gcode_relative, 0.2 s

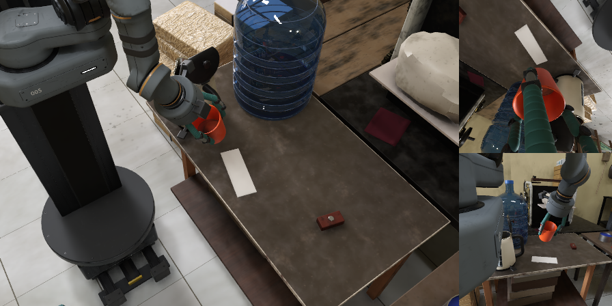R 362 314 252, -8 49 -87, -9 -87 -49, 79. Base. Camera 1021 -68 1138, -50 34 -80, 56 83 0

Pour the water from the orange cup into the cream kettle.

G91 G1 X-33.2 Y-19.8 Z10.6 A2.7 B0.4 C1.7 S67.9
